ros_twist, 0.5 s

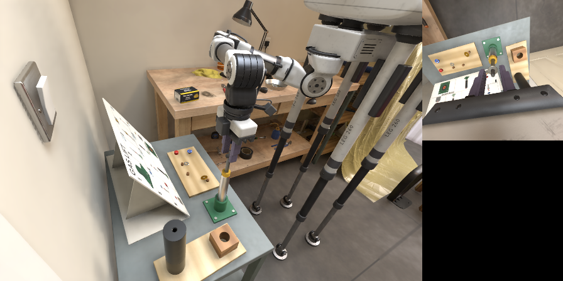R 654 205 250, 0 0 -100, -14 99 0, 30. Camera 860 576 593, -30 -75 -59, -95 31 9

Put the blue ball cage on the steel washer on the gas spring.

twist: {linear: {x: 0.007, y: -0.052, z: 0.085}, angular: {x: 0.00, y: 0.00, z: 0.00}}
gripper: {position: 0.036}
